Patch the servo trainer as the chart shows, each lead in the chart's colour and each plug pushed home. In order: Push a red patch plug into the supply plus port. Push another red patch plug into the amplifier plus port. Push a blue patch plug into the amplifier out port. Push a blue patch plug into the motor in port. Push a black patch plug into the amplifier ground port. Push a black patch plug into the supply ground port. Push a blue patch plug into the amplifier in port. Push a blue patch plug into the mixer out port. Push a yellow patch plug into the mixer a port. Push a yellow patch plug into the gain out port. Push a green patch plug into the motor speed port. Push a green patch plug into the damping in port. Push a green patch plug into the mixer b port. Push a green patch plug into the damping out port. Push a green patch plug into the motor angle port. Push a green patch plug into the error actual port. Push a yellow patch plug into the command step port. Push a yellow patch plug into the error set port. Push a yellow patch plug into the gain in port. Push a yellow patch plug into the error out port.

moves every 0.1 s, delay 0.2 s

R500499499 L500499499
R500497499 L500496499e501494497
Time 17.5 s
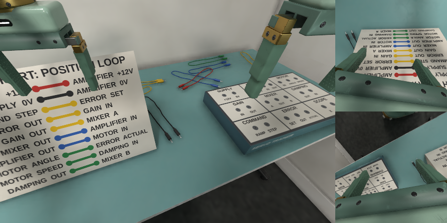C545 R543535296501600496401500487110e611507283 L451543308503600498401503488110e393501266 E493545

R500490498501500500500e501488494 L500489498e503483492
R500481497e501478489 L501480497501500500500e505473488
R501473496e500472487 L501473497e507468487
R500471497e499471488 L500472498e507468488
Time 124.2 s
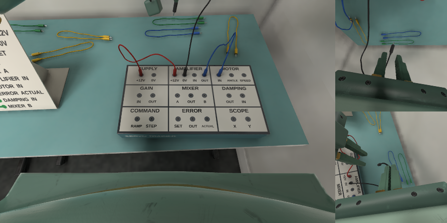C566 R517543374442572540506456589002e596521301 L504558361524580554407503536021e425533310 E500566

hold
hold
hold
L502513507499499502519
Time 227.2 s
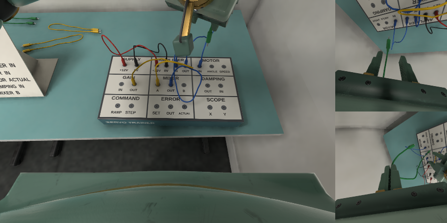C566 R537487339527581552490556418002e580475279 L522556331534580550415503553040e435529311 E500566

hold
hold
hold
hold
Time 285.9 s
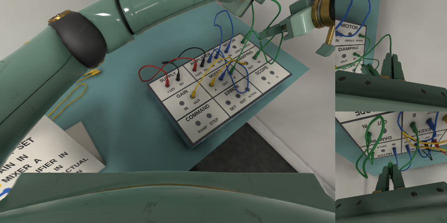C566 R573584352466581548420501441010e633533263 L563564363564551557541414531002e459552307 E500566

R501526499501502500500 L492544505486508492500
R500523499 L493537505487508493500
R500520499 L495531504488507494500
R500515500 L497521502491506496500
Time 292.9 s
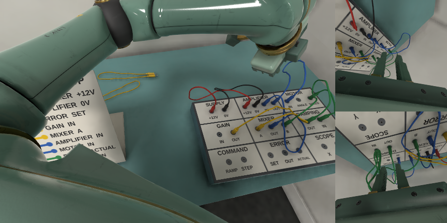C560 R617587296493580560401502485021e629536188 L573571327555578528546443568022e472542331 E526560

R500479498 L471499496493483507500
R498478498500500501500 L472499496492483507500
R498479499 L471499496492483507500
R498480499 L470499495492483506500
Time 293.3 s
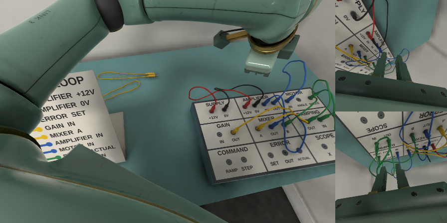C560 R617577295492580560401502485021e629535187 L559570325538587532531456584022e470534332 E526560

R497480502499501500500 L469498495491483506500
R496480505 L469498495490483505500
R494481509 L470498495490483504500
R493485511500501500500 L471499495491483503500
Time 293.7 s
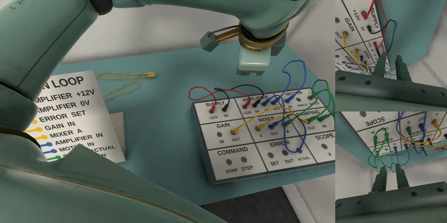C560 R616569296492580559401501486021e630533189 L547570323524593528512469594022e465526333 E526560

R493486512e502491515 L474498495491484503500
R494487511500501500500 L478498495492486502500
R495489508500501501500 L483498496493489501500
R496493505 L488499496495492501500
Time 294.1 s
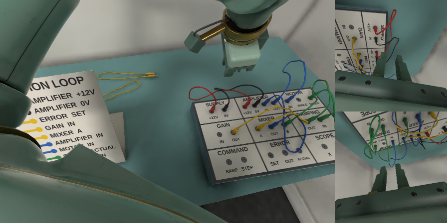C560 R614563301493580559401501487021e630530194 L536570322516597521491481598022e459521334 E526560

R498496502 L493499498
hold
hold
hold
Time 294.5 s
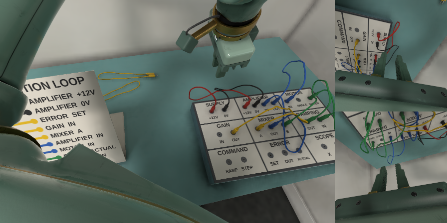C560 R613561303493580559401500488021e631529196 L533570321513598517484485598022e456519334 E526560

L500499499
R500495499e500499500 L501494499e500489497
R500487498e499496500 L501485499e499475493
R499478498501500499500e498493501 L500477499e497465490
R499473498e498491502 L499474498e496465489
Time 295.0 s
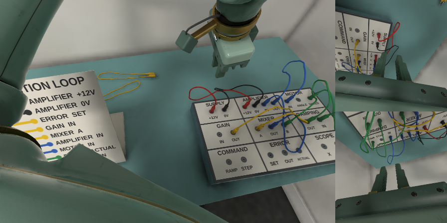C560 R613561303493580559401500487021e631530196 L533569321513598517484485598022e456515333 E526560

R499476499e498488502 L499476499e497470490
R500483500e498488501 L499482500e498477492
R500486500e498489501 L500485500e498481494
R500485500e498489501 L500485500e499482494
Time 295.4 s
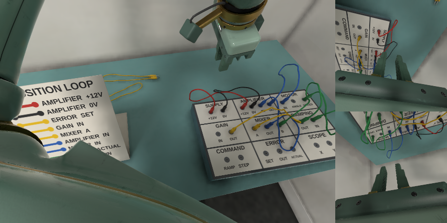C560 R614558306493580560401501487021e631532200 L535566324513598517484485598022e457510332 E526560

R500484500e498488501 L500484500e499482494
R499484500e498489502 L499484500e499481495
R499483500e497489502 L499484500e499481494
R500483500e497487502 L500483500e499478493
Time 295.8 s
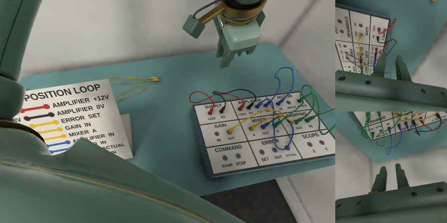C560 R616559309493580560401501487021e632534203 L536567327513598517484485598022e458509332 E526560

R500487500499500500500e497489502 L500486500e500480494
R500494500e498496503 Le500487497
Re499501501
L500501500
